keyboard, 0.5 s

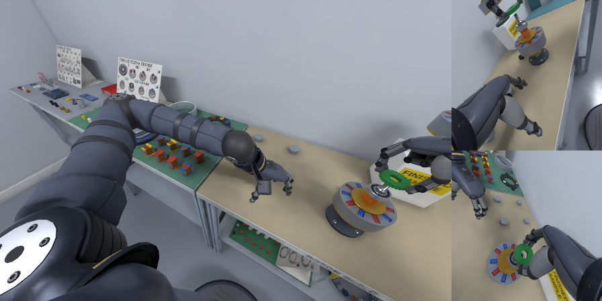R 392 286 214, -3 100 -1, -26 0 96, 47, tips 15 16 124, 24 78 125, 6 79 125, -10 43 56, -22 42 51. L 135 418 248, 2 100 -9, -96 0 -26, 96, tips 15 10 124, 24 -104 125, 6 -104 125, -10 -40 66, -21 -39 60. Base. Camera 521, 0 69 73, 100 0 0

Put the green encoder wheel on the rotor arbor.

R> f13 s1 x14
